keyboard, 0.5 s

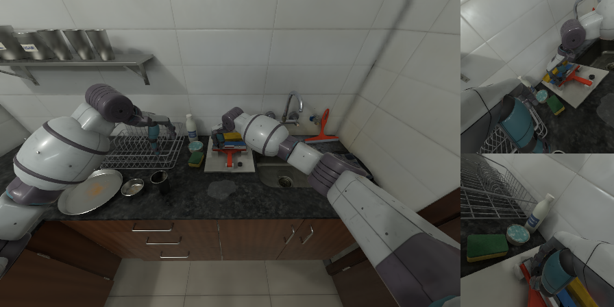R -64 572 709, 1 100 0, -55 1 84, 17, tips 22 39 153, 34 77 154, 9 78 154. L -276 401 509, 0 100 0, -26 0 -97, 87, tips 22 -5 153, 30 -111 155, 6 -112 154. Base. Head 0 42. Camera 645, 0 67 74, 100 0 0

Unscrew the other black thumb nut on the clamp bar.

R> r1 w1 q21 x1 thumb 0 -14 4 index 1 7 1 middle 0 7 2
